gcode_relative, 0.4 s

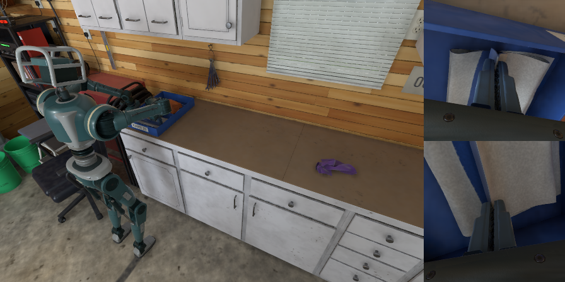R 529 -84 36, 24 1 -97, 97 3 24, 3. L 522 135 37, 24 -1 -97, 97 5 24, 3. Base. Camera -478 -1169 984, 66 42 -63, 50 -86 -5

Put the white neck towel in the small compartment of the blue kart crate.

T1 G91 G1 X-6.1 Y-0.5 Z-5.7 A0.1 B-0.3 C0.0 S25.2
T2 G91 G1 X-8.2 Y-0.4 Z-5.4 A0.4 B0.2 C0.5 S24.9
